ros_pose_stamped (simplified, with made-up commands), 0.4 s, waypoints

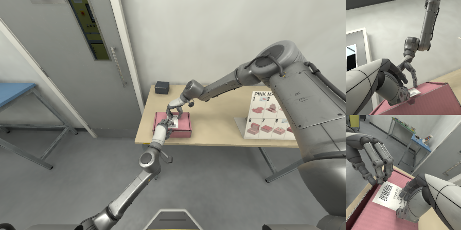R 656 -14 94, -7 -6 -100, 18 98 -7, 29, tips 15 28 134, 25 74 136, 6 72 135, -11 74 131. L 562 11 109, 75 -39 -53, -58 0 -82, 20, tips 16 -32 134, 25 -69 135, 6 -68 135, -12 -69 131. Base. Head 0 45. Camera 136 -1 638, 71 0 -71, 0 -100 0
right_pose: {position: {x: 0.6562, y: -0.0137, z: 0.0938}, orientation: {x: -0.090, y: -0.995, z: 0.031, w: 0.030}}
right_gripper: {position: 0.0294}
right_thumb: {thumb_x: 0.0148, thumb_y: 0.0276, thumb_z: 0.1339}
right_index: {index_x: 0.0249, index_y: 0.0739, index_z: 0.1358}
right_middle: {middle_x: 0.0064, middle_y: 0.0724, middle_z: 0.1350}
right_ring: {ring_x: -0.0110, ring_y: 0.0742, ring_z: 0.1310}
left_pose: {position: {x: 0.5619, y: 0.0106, z: 0.1094}, orientation: {x: -0.550, y: 0.681, z: -0.443, w: 0.194}}
left_gripper: {position: 0.0200}
left_thumb: {thumb_x: 0.0155, thumb_y: -0.0323, thumb_z: 0.1342}
left_index: {index_x: 0.0249, index_y: -0.0687, index_z: 0.1352}
left_middle: {middle_x: 0.0061, middle_y: -0.0683, middle_z: 0.1353}
left_ring: {ring_x: -0.0116, ring_y: -0.0691, ring_z: 0.1313}
base: {forward: 0.0000, left: 0.0000, turn_left: 0.000}
head: {pan: 0.000, tilt: 0.784}

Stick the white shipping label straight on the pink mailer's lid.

right_pose: {position: {x: 0.6191, y: -0.0150, z: 0.0891}, orientation: {x: -0.090, y: -0.995, z: 0.035, w: 0.033}}
right_gripper: {position: 0.0327}
right_thumb: {thumb_x: 0.0150, thumb_y: 0.0281, thumb_z: 0.1341}
right_index: {index_x: 0.0255, index_y: 0.0739, index_z: 0.1354}
right_middle: {middle_x: 0.0064, middle_y: 0.0789, middle_z: 0.1379}
left_pose: {position: {x: 0.5376, y: 0.0811, z: 0.1311}, orientation: {x: -0.550, y: 0.681, z: -0.443, w: 0.194}}
left_gripper: {position: 0.0201}
left_thumb: {thumb_x: 0.0152, thumb_y: -0.0324, thumb_z: 0.1342}
left_index: {index_x: 0.0245, index_y: -0.0693, index_z: 0.1349}
left_middle: {middle_x: 0.0062, middle_y: -0.0684, middle_z: 0.1353}
left_ring: {ring_x: -0.0116, ring_y: -0.0698, ring_z: 0.1309}
